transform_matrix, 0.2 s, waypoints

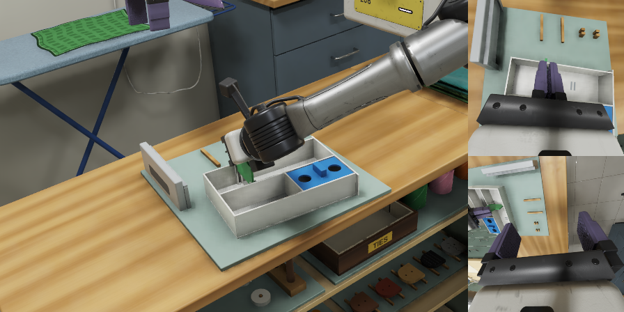R 607 -123 295, 12 12 -99, 1 -99 -12, 94. L 580 143 112, -12 -81 -58, -99 15 0, 3. Base. Camera 1010 905 640, -40 -75 -53, -84 53 -11
right matrix: 0.993 0.014 0.118 0.607 0.001 -0.993 0.117 -0.123 0.119 -0.116 -0.986 0.295; gripper: 0.094
left matrix: -0.086 -0.989 -0.122 0.580 -0.571 0.149 -0.808 0.143 0.817 0.001 -0.577 0.112; gripper: 0.003
base: 0.000 0.000 0.000

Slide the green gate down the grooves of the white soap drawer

right matrix: 0.993 0.014 0.118 0.607 0.000 -0.993 0.117 -0.123 0.119 -0.116 -0.986 0.295
left matrix: -0.086 -0.989 -0.122 0.580 -0.570 0.149 -0.808 0.143 0.817 0.000 -0.577 0.106; gripper: 0.000
